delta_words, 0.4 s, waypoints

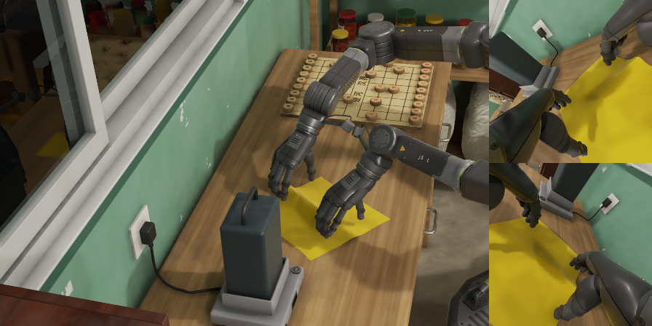R 53 1119 1496, -1 100 -1, -73 -2 -68, 88, tips 15 -5 124, 21 99 125, 4 98 125, -12 98 121, -27 95 107. L 146 1118 1351, -2 100 0, 92 2 38, 88, tips 15 4 124, 21 -98 125, 4 -98 125, -13 -98 122, -28 -99 105. Camera 1153, -4 57 82, 100 7 0

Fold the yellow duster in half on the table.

R left 4 down 5 near 7 tipnear 1 ccw 3 tipleft 1 close 31t500515500i500484500m500486500r500486500l500490502 L right 3 down 6 near 1 ccw 2 close 13t500488501i500509501m500505500r500506500l501505502
